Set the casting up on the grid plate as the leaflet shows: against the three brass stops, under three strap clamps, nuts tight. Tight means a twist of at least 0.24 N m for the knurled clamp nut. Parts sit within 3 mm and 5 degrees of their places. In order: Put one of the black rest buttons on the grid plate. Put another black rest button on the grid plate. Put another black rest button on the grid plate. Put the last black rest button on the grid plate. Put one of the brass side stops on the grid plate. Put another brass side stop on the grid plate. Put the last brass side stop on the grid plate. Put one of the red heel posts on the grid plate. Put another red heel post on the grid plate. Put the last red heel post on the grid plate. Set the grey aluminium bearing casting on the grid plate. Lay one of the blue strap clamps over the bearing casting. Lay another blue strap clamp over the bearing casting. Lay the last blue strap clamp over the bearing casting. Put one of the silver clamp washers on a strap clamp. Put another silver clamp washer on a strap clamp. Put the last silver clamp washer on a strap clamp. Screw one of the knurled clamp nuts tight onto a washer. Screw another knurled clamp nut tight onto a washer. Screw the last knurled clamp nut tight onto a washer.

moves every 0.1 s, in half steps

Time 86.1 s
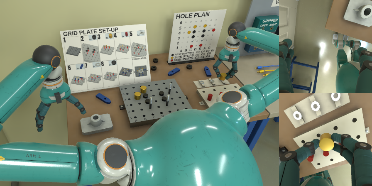C541 R599672487500600500599500490021t500481645i512519647m488519646e651618431 L434652389500600500587500550126t500575645i512426647m488426647e406616324

R402474490500492500500
R396486492500490500500
R396494490500490500500
R396498490500492500500
R394498490500492500500e438512577
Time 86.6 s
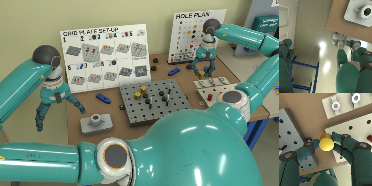C541 R570670484500600500600500498021t500481645i512519647m488519646e640622451 L434652389500600500587500550126t500575645i512426647m488426647e406616324

R394498490500490500500
R394498490500490502500
R394502490500490502500
R396504490500490500500
R396510490500492500500
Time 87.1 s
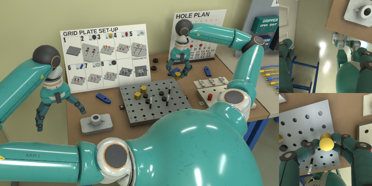C541 R541671481501600500600499508021t500481645i512519647m488519646e617625470 L434652389500600500587500550126t500575645i512426647m488426647e406616324

R398516490500492502500e409508540
R412532490500492502500
R434544493502494500500
R464544497
R488536500
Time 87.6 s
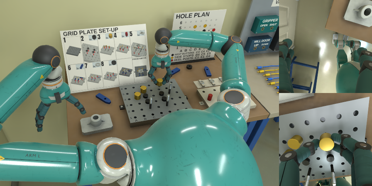C541 R523680479501600500599499512021t500481645i512519647m488519646e598630478 L434652389500600500587500550126t500575645i512426647m488426647e406615324

R500520500
hold
R500498500
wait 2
R500502498
R500504496
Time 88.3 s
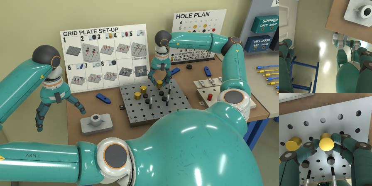C541 R523682479500600500599500513021t500481645i512519647m488519646e598631478 L434652389500600500587500550126t500575645i512426647m488426647e406615324

R500504496
hold
R500500500
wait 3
R500500500
R500504500
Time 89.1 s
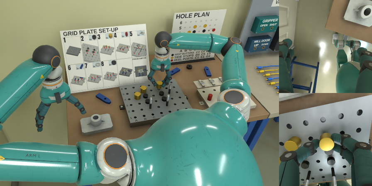C541 R523683478500600500599500513021t500481645i512519647m488519646e598631478 L434652389500600500587500550126t500575645i512426647m488426647e406615324

R500508500
R500506500
hold
hold
R500506500
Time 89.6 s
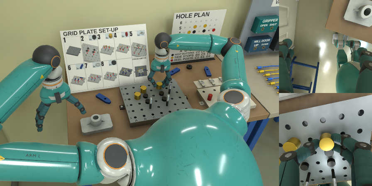C541 R523684478500600500599500513021t500481645i512519647m488519646e598632478 L434652389500600500587500550126t500575645i512426647m488426647e406615324

R500512500
R500512500
R500508500
R500504500
R500502500
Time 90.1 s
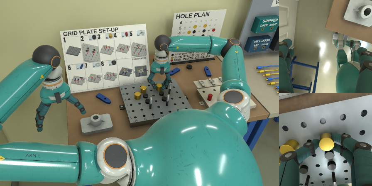C541 R523687478500600500599500513021t500481645i512519647m488519646e599633478 L434652389500600500587500550126t500575645i512426647m488426647e406615324

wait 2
Rt500506498i500495499m500495499
Rt500501500i500499500m500499500
Rt500498500i500502500m500502500
R500500500t500497500i500503500m500503500
Rt500496500i500504500m500504500
R500496500t500493500i500507500m500507500
R500480500i500505500m500505500
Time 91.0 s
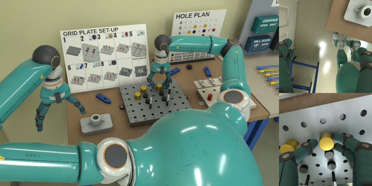C541 R523686478500600500599500513033t500474646i512525647m488525647e598633478 L434652389500600500587500550126t500575645i512426647m488426647e406615324

R502458500
R510432498500498500500
R524416495
R550420489500498500500
R574436484498494500500e567468471
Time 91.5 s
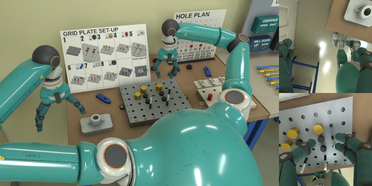C541 R531667477500600501599500515038t500472646i512527647m488527647e603626476 L434652389500600500587500550126t500575645i512426647m488426647e406615324

R590458480498494500500e585476462
R598476478500494500500e595484452
R603488476498494500500
R605496476498494500500
R605504476498492498500
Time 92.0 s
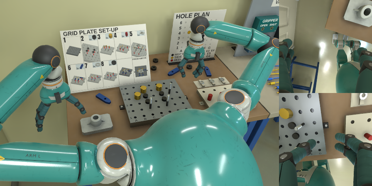C541 R559662471499600500598501520038t500472646i512527647m488527647e629622461 L434652389500600500587500550126t500575645i512426647m488426647e406616324

R603512476498492498500
R598526478500494500500
R590542480500496500500
R570560483498496500500
R546568489e529500443
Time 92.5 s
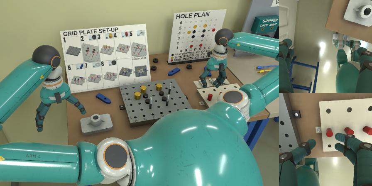C541 R583674466499600500597501525038t500472646i512527647m488527647e650619434 L435652389500600500587500550126t500575645i512426647m488426647e406616324

R522558496500498498500
R506540500
R502522500
hold
hold
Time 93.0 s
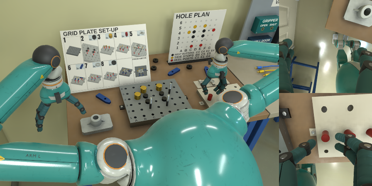C541 R585681466500600500597500526038t500472646i512527647m488527647e651619431 L434652389500600500587500550126t500575645i512426647m488426647e406616324

hold
R498518500t500503499i500498499m500498499
R496536500t500507498i500494499m500495499
R498538500t500503499i500498499m500498499
R500528498t500506499i500495499m500495499
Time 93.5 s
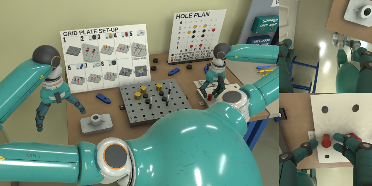C541 R584688466500600500597500526030t500476644i512524646m488524646e651619432 L434652389500600500587500550126t500575645i512426647m488426647e406616324

R500514498t500500501i500499500m500500501
Rt500504500i500496500m500497500
Rt500497501i500502501m500502501
hold
Rt500502501i500497501m500497501
hold
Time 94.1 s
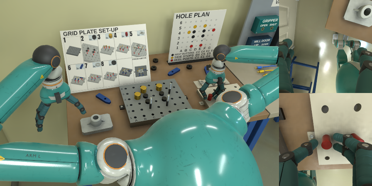C541 R584689465500600500597500526027t500477646i512522647m488522647e651619432 L434652389500600500587500550126t500575645i512426647m488426647e406616324

Rt500505500i500495500m500495500
Rt500505500i500494500m500494500
Rt500505500i500494500m500494500
Rt500505500i500494500m500494500
Rt500505500i500494500m500494500
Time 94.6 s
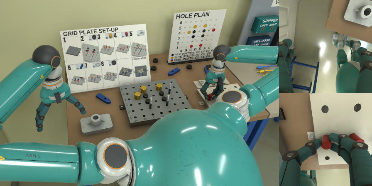C541 R584689465500600500597500526013t500484646i512515647m488514647e651619432 L434652389500600500587500550126t500575645i512426647m488426647e406616324

Rt500501500i500499500m500494500
Rt500503499i500497499m500498499
R500494500t500507497i500494497m500496497
R500488502t500509496i500492497m500495497
R500478502i500493497
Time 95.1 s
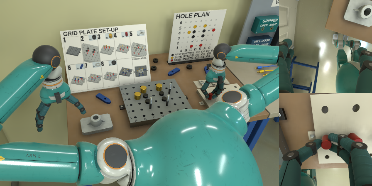C541 R584687466500600500597500526011t500485645i512514647m488512646e651619432 L434652389500600500587500550126t500575645i512426647m488426647e406616324

R500472500t500509497
R500480498t500508497i500492497
hold
R498500500
hold
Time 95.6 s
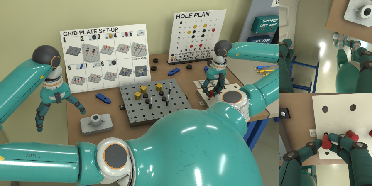C541 R584684465500600500597500526010t500486645i512514647m488512646e651619432 L434652389500600500587500550126t500575645i512426647m488426647e406616324

R500498500
R496480498
R488460496
R466448485
R441444475
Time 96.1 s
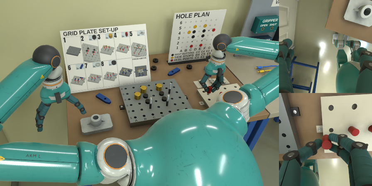C541 R579675463500600500597500526010t500486645i512514647m488512646e650619434 L435652389500600500587500550126t500575645i512426647m488426647e406616324

R419456466
R409474462t500510496i500491497m500494498
R405488460t500511496i500490496m500493498
R401494458500500502500e402504596
R401498458i500489496e390500586
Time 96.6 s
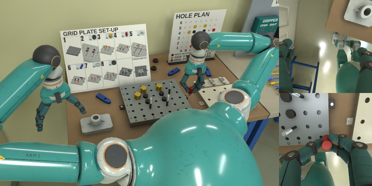C541 R553669452500600500596500526010t500486645i512514647m488512646e630621460 L434652389500600500587500550126t500575645i512426647m488426647e406616324

R401500458e380500575
R401502458e373496561
R403502458
R403508458
R405518458
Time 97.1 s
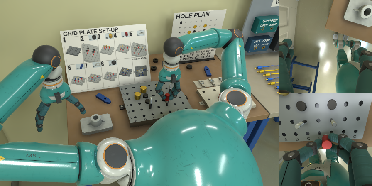C541 R526671440500600500597500526010t500486645i512514647m488512646e595621476 L434652389500600500587500550126t500575645i512426647m488426647e406616324

R417532464
R437546473502500502500e418512504
R464546483
R488536494
R500520500
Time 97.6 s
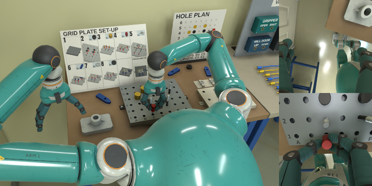C541 R515681434500600500597500526010t500486645i512514647m488512646e576625478 L434652389500600500587500550126t500575645i512426647m488426647e406615324

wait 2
R500500500
hold
R500504500
R500508498
R500512498
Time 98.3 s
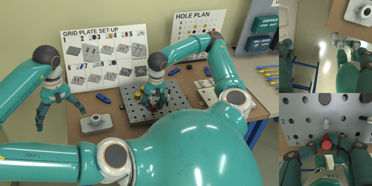C541 R515682434499600500597501526010t500486645i512514647m488512646e576626479 L434652389500600500587500550126t500575645i512426647m488426647e406615324

R502510500
R502508500
R500506500
hold
hold
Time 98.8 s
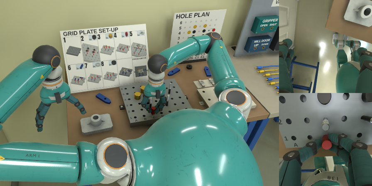C541 R515684434499600500597501526010t500486645i512514647m488512646e576627479 L434652389500600500587500550126t500575645i512426647m488426647e406615324

hold
R500506500
R500512500
R500512500
R500510500
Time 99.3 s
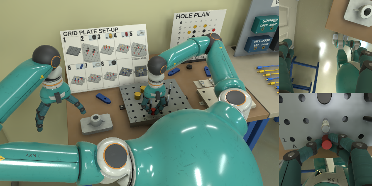C541 R515686434499600500597501526010t500486645i512514647m488512646e576628479 L434652389500600500587500550126t500575645i512426647m488426647e406615324

hold
hold
hold
Rt500506498i500494498m500497499
R500500500500502500500t500499500i500499500m500499500
Rt500498500i500502500m500502500
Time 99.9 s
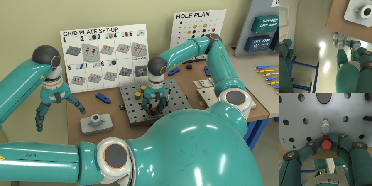C541 R515687434499600500597501525012t500484646i512514647m488512647e576628479 L434652389500600500587500550126t500575645i512426647m488426647e406615324

Rt500497500i500503500m500503500
Rt500497500i500504500m500504500
R498496500t500493500i500508500m500509500
R498480500t500492500i500508500m500510500
R502462502m500508500
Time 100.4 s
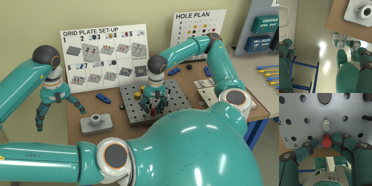C541 R515684434499600500597501525028t500477646i512522647m488521647e576627479 L434652389500600500587500550126t500575645i512426647m488426647e406615324

R518442508500502500500
R538432515500508500500
R563446525500516498500
R583468534498522498500e608482484
R593484538498526500500e627492475
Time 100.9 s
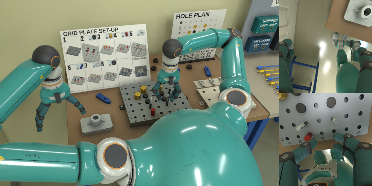C541 R530670441499600500599501512033t500475646i512524647m488524647e593620476 L434652389500600500587500550126t500575645i512426647m488426647e406615324

R595492538500526500500e627500465
R595496538500524498500e623500453
R593498538500524498500
R595500538500526498500
R595500540500526498500
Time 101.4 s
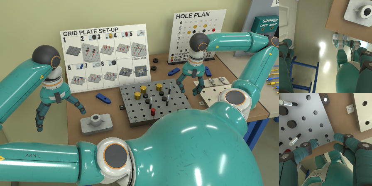C541 R556670452500600500599500487033t500475646i512524647m488524647e628620461 L434652389500600500587500550126t500575645i512426647m488426647e406615324

R595500540500526500500
R595500538500526500500
R595500538500526498500
R595504538500524498500e552502411
R593510538500524498500
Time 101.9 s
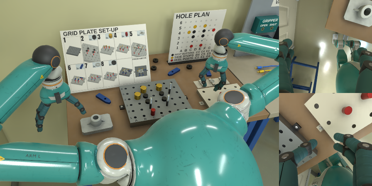C541 R583671463500600499593500464033t500475646i512524647m488524647e650620435 L434652389500600500587500550126t500575645i512426647m488426647e406616324

R591516538500524500500
R579532534502522498500
R561544525502518498500
R534542513
R512532504
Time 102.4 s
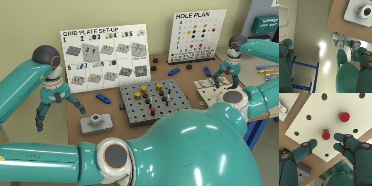C541 R599680470500600500587500451033t500475646i512525647m488524647e655619420 L434652389500600500587500550126t500575645i512426647m488426647e406616324

R502518502
R500506500500502500500
hold
R500500500
R500504500
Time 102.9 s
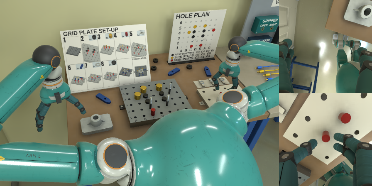C541 R599681470500600500587500450033t500475646i512525647m488524647e655618420 L434652389500600500587500550126t500575645i512426647m488426647e406616324

R500520500
R498536500e500504508
R498536500e500506508
R500526500
R500514498
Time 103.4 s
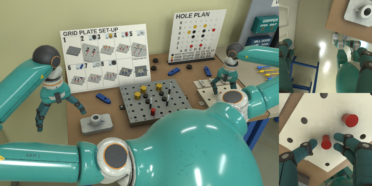C541 R599689470500600500587500450033t500475646i512525647m488524647e655619421 L434652389500600500587500550126t500575645i512426647m488426647e406616324

R500504500
hold
hold
Rt500505500i500494500m500496500
Rt500506500m500495500
Rt500506500i500493500m500495500
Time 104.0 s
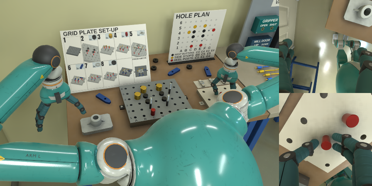C541 R599689470500600500587500450024t500479646i512520647m488521647e655619421 L434652389500600500587500550126t500575645i512426647m488426647e406616324

Rt500506500i500493499m500495500
Rt500506500i500493499m500495500
Rt500506500i500494500m500495500
Rt500506500i500495500m500495500
Rt500501500i500500499m500495500
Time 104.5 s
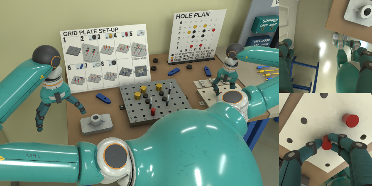C541 R599689470500600500587500450012t500485647i512514647m488515647e655619421 L434652389500600500587500550126t500575645i512426647m488426647e406616324

Rt500504498i500497498m500498499
Rt500508497i500494498m500495498
Rt500511495i500492497m500493497
Rt500509496i500494498m500494497
hold
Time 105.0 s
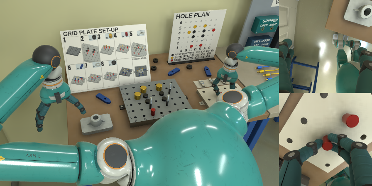C541 R599689470500600500587500450010t500486645i512512646m488515647e655619421 L434652389500600500587500550126t500575645i512426647m488426647e406616324

R500494500t500507497
R500486500
R500478500
R500472500
R500480500
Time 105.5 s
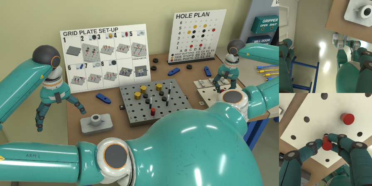C541 R599684470500600500587500450010t500486645i512512646m488515646e655619420 L434652389500600500587500550126t500575645i512426647m488426647e406616324

hold
hold
R496482498
R488462496
R468450485500504500500
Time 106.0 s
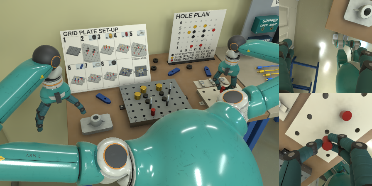C541 R597678469500600500586500449010t500486645i512512646m488515646e655619421 L434652389500600500587500550126t500575645i512426647m488426647e406616324

R446446477500506500500
R427456468500508498500e481508562
R415472462498510498500t500509497i500493498m500492498
R409486462500510500500t500510496m500491497
R407496460500512502500i500492497
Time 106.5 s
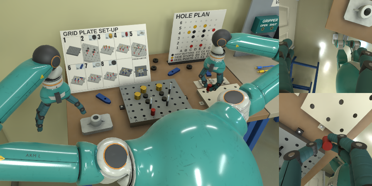C541 R575670459501600501582500442010t500486645i512512646m488515646e649620437 L434652389500600500587500550126t500575645i512426647m488426647e406616324

R407500458500512502500
R407500460500510500500
R405502460498510500500
R407504460498512502500e394502586
R409510460500512502500e388496572
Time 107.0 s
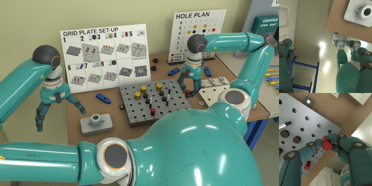C541 R550670448500600500575500434010t500486645i512512646m488515646e625621464 L434652389500600500587500550126t500575645i512426647m488426647e406616324

R411518460500512500500e387500564
R425534466500510500500
R443546475500506502500
R468544487500504502500
R490534496
